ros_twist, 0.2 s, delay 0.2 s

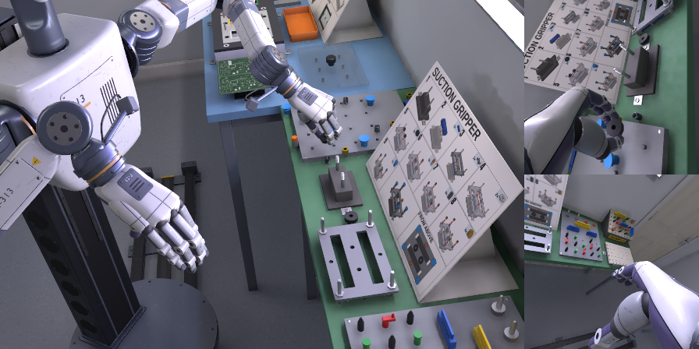R 478 -262 1129, 0 0 -100, 100 0 0, 96, tips 15 -12 123, 21 106 124, 4 106 125, -13 107 122, -28 104 102. L 466 358 882, 21 25 -95, -94 30 -13, 23, tips 15 -28 124, 23 -66 125, 6 -65 125, -10 -43 56, -22 -42 51. Base. Camera 934 -709 1754, -40 65 -64, 89 45 -10

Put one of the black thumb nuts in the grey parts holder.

right_twist: {linear: {x: 0.000, y: 0.000, z: 0.000}, angular: {x: 0.00, y: 0.00, z: 0.00}}
right_gripper: {position: 0.096}
right_thumb: {thumb_x: 0.000, thumb_y: 0.000, thumb_z: 0.000}
right_index: {index_x: 0.000, index_y: 0.000, index_z: 0.000}
right_middle: {middle_x: 0.000, middle_y: 0.000, middle_z: 0.000}
right_ring: {ring_x: 0.000, ring_y: 0.000, ring_z: 0.000}
right_little: {little_x: 0.000, little_y: 0.000, little_z: 0.000}
left_twist: {linear: {x: -0.019, y: 0.126, z: 0.002}, angular: {x: -0.31, y: 0.14, z: 0.62}}
left_gripper: {position: 0.007}
left_thumb: {thumb_x: -0.002, thumb_y: 0.009, thumb_z: 0.001}
left_index: {index_x: 0.000, index_y: 0.000, index_z: 0.000}
left_middle: {middle_x: 0.000, middle_y: 0.000, middle_z: 0.000}
left_ring: {ring_x: 0.000, ring_y: 0.000, ring_z: 0.000}
left_little: {little_x: 0.000, little_y: 0.000, little_z: 0.000}
cmd_vel: {linear: {x: 0.000, y: 0.000}, angular: {z: 0.00}}
